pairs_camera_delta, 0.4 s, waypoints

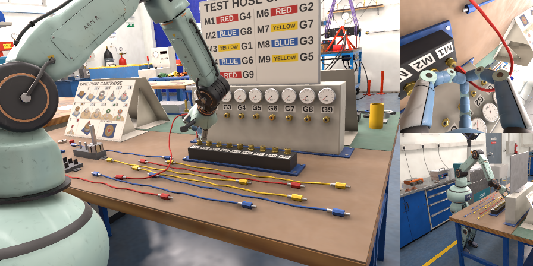R -7 -12 1141, -18 44 88, -23 -89 39, 3, tips 0 -9 130, 9 1 134, -10 1 134. Base. Camera 1179, -9 -96 -25

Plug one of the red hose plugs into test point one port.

position x=+1 y=+5 z=+2 grip=-3 thumb thumb_x=+0 thumb_y=+2 thumb_z=-1 index index_x=-14 index_y=-4 index_z=-9 middle middle_x=+13 middle_y=-3 middle_z=-9
